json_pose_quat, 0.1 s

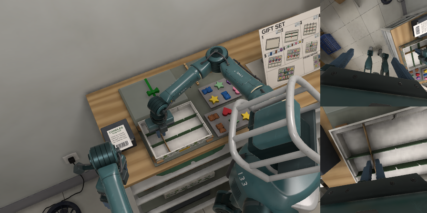R 461 -212 904, 0 0 -100, -77 -64 0, 12. L 477 158 1189, 0 0 -100, 0 -100 0, 110. Base. Camera 186 483 2147, 21 -55 -81, -96 -26 -7
{"right": {"position": [0.461, -0.212, 0.904], "rotation": [0.000, 0.905, -0.426, 0.002], "gripper": 0.012}, "left": {"position": [0.477, 0.158, 1.189], "rotation": [0.000, 1.000, 0.001, 0.000], "gripper": 0.110}, "base": [0.000, 0.000, 0.000]}

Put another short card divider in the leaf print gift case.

{"right": {"position": [0.460, -0.212, 0.923]}}
